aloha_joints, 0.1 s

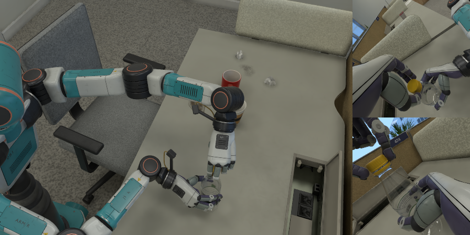R joints 76 7 -78 84 -8 -78 159, 721 111 101, 76 55 -34, 59 -81 0, 52, tips 15 10 123, 22 76 123, 4 79 122, -12 79 120, -28 77 107. L joints 107 21 -74 41 111 -87 -57, 706 111 215, 0 0 -100, -18 98 0, 31, tips 15 -24 122, 24 -70 123, 6 -70 123, -9 -32 78, -18 -32 70. Torso joints 232. Camera 772 -474 1106, -20 63 -75, 95 31 1
[1.873, 0.363, -1.287, 0.714, 1.940, -1.513, -0.988, 0.33, 0.015, -0.024, 0.122, 0.024, -0.070, 0.123, 0.006, -0.070, 0.123, -0.009, -0.032, 0.078, -0.018, -0.032, 0.070, 1.324, 0.121, -1.362, 1.465, -0.142, -1.362, 2.766, 0.56, 0.015, 0.010, 0.123, 0.022, 0.076, 0.123, 0.004, 0.079, 0.122, -0.012, 0.079, 0.120, -0.028, 0.077, 0.107, 0.232]

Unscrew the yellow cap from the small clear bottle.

[1.870, 0.372, -1.285, 0.733, 1.940, -1.510, -0.979, 0.12, 0.015, -0.034, 0.122, 0.024, -0.062, 0.123, 0.006, -0.065, 0.123, -0.009, -0.032, 0.077, -0.017, -0.032, 0.070, 1.323, 0.120, -1.363, 1.462, -0.143, -1.360, 2.767, 0.40, 0.013, 0.033, 0.118, 0.021, 0.057, 0.120, 0.004, 0.076, 0.122, -0.012, 0.073, 0.119, -0.028, 0.073, 0.108, 0.231]
